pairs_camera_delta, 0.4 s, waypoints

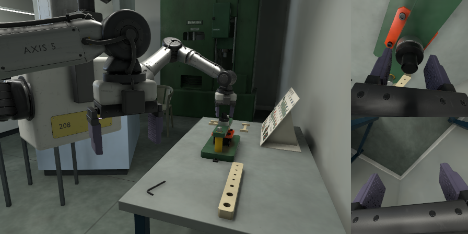R -85 40 430, -1 97 26, 87 -12 48, 94. L 238 -14 1188, -2 96 26, 100 3 -3, 56. Base. Camera 1288, 1 -97 -26

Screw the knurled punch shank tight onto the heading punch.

R: position x=+0 y=+0 z=+0 | L: position x=+0 y=+17 z=+5 rotation rx=+0.2 ry=-10.5 rz=-2.8 | base forward=+0 left=+0 turn_left=+0.0
